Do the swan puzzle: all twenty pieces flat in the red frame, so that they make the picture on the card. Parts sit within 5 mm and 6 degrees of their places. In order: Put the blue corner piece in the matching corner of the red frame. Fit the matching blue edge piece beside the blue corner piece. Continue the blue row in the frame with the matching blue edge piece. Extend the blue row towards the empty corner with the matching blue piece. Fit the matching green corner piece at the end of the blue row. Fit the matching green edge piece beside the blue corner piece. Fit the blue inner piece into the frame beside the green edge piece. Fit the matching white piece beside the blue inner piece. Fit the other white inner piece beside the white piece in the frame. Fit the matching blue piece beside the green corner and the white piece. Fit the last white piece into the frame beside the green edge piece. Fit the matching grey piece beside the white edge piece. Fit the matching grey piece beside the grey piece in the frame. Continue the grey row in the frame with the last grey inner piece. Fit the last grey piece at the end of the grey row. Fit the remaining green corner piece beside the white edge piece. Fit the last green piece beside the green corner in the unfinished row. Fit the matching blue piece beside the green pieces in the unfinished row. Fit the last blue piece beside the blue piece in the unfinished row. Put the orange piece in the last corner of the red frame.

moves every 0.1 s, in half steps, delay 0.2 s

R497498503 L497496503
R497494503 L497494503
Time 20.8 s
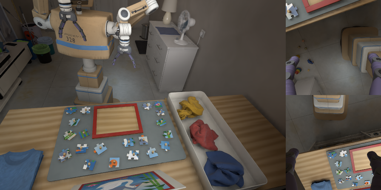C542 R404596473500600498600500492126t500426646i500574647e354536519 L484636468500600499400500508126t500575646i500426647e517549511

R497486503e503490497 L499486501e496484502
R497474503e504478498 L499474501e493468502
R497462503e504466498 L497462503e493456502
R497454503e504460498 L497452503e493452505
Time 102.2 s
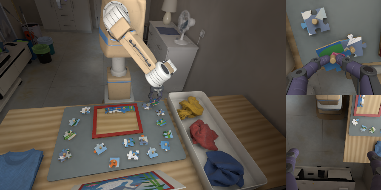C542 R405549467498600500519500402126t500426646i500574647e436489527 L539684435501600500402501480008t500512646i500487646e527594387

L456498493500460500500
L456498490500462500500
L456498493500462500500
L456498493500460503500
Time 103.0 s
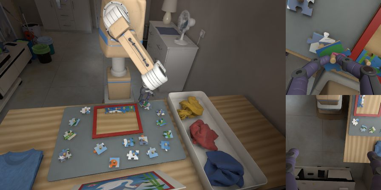C542 R405549467498600500519500402126t500426646i500574647e436489527 L520684431500600500429500430008t500512646i500487646e522594381

L456498490500462500500
L457498491500462500500
L459498492500462500500
L457498491500460500500
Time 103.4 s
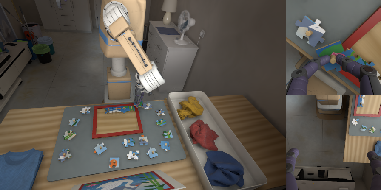C542 R405549467498600500519500402126t500426646i500574647e436489527 L511684429501600500452500412008t500512646i500487646e519594378

L457498491500460500500
L457496491500460500500
L456496493500462500500
L457496494500462500500
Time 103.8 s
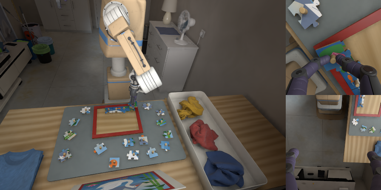C542 R405549467498600500519500402126t500426646i500574647e436489527 L502684427501600500480500402008t500512646i500487646e516594376

L456498493500462500500
L457496491500460500500
L459496492500460500500
L457496494500462500500t500495498i500506498
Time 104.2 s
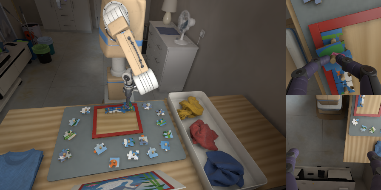C542 R405549467498600500519500402126t500426646i500574647e436489527 L492684425501600500508500400008t500512646i500487646e512595373

L456498495500462500500i500508497
L457496497501460501500i500506498
L459496495501460501500t500495498i500508497e476490481
L460496497501460499500t500494498i500509497
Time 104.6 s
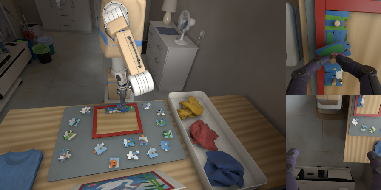C542 R405549467498600500519500402126t500426646i500574647e436489527 L482684423500600500536500407007t500511646i500487646e507594369

L461496492501460499500t500495498i500508497
L464498492501460499500t500494498i500509497e490528518
L464500492501460499500t500493497i500510496
L463500491500460497500t500492497i500511496
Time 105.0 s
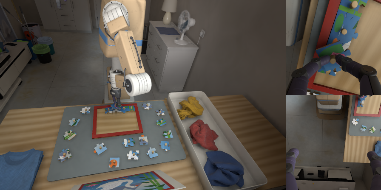C542 R405549467498600500519500402126t500426646i500574647e436489527 L472684421500600501561501420007t500511646i500488646e504596370

L461500489500458497500i500512495
L460500491500458497500e447532511
L461500492500460497500e433518494
L459500492499460499500e430510488
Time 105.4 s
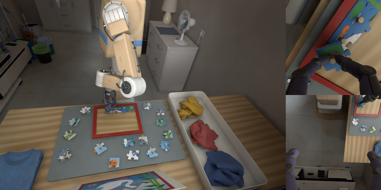C542 R405549467498600500519500402126t500426646i500574647e436489527 L463684419500600501581501441006t500511646i500488646e497604375

L459500492500460500500t500494497i500510496e436504488
L459498492501462499500t500496498i500506498e440498486
L463498494501464499500t500497499i500505499e446494489
L469498496500470500500e459494492
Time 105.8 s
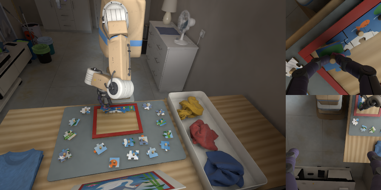C542 R405549467498600500519500402126t500426646i500574647e436489527 L454684416500600501594501467007t500511646i500488646e483606372

L479498497500478500500
L486500498500486500500e483494495
L494504500500494500500
L499506501e494492495
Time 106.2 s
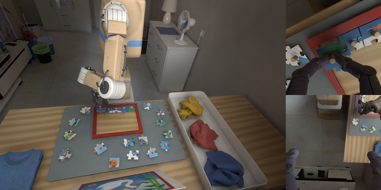C542 R405549467498600500519500402126t500426646i500574647e436489527 L448685415500600501599500483007t500511646i500487647e477605371

L501508501
L500510503e497492495
L503512503
L501510501
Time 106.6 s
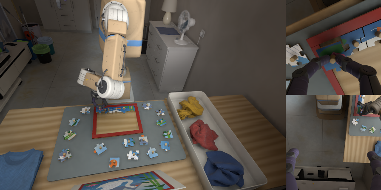C542 R405549467498600500519500402126t500426646i500574647e436489527 L448687415500600501599500484007t500511646i500487647e477604370

L501510501
L500508503
L502504504
L502502504
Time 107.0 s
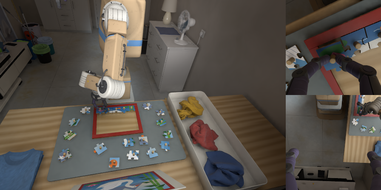C542 R405549467498600500519500402126t500426646i500574647e436489527 L448690415500600501599500484007t500511646i500487647e477604370

hold
hold
hold
hold
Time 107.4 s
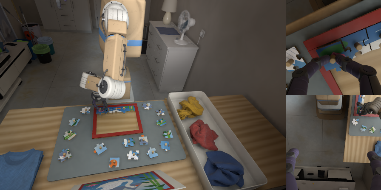C542 R405549467498600500519500402126t500426646i500574647e436489527 L448691415500600501599500484007t500511646i500487647e478604370

hold
L503496503
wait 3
L504498504500496503500
L506498505500496506500
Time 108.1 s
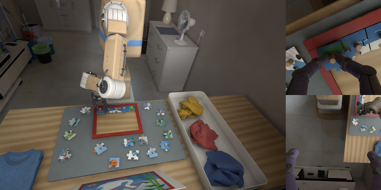C542 R405549467498600500519500402126t500426646i500574647e436489527 L448691415500600501599500484007t500511646i500487647e478604370

L504498504500498506500
hold
L501498501
hold
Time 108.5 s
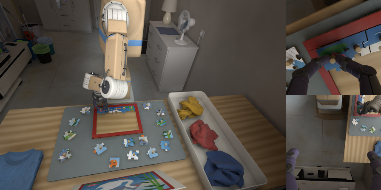C542 R405549467498600500519500402126t500426646i500574647e436489527 L449691415497600501599503486007t500511646i500487647e480603370

hold
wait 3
L501500501
L501502501
hold
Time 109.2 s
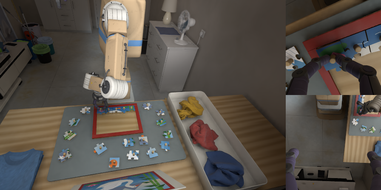C542 R405549467498600500519500402126t500426646i500574647e436489527 L449691415497600502599503486007t500511646i500487647e481603369

L500500503
hold
hold
hold
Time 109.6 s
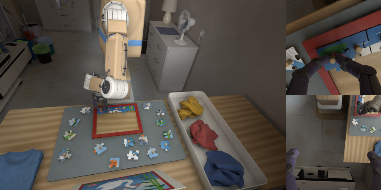C542 R405549467498600500519500402126t500426646i500574647e436489527 L448692415497600502599503486007t500511646i500487647e481603370

L503500503
L502502504
L502502504
L501502501
L501500501
